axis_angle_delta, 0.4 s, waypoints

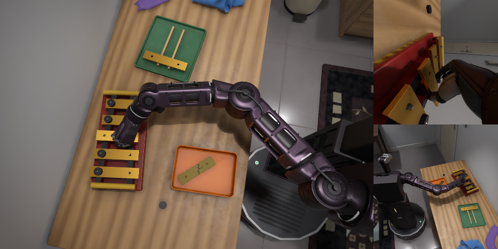R 129 -757 81, 24 -66 -71, 95 32 2, 19, tips 13 16 105, 14 57 105, 6 38 53, -8 36 47, -18 35 43. Base. Camera 194 -477 892, -23 -10 -97, -38 93 -1

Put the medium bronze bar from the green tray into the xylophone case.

position: -0.1 0.1 -0.9; gripper: 0.3; thumb: 0.1 1.8 -0.4; index: 0.1 -1.7 -0.6; middle: 0.0 0.0 0.0; ring: 0.0 -0.1 0.0; little: 0.0 0.0 0.0
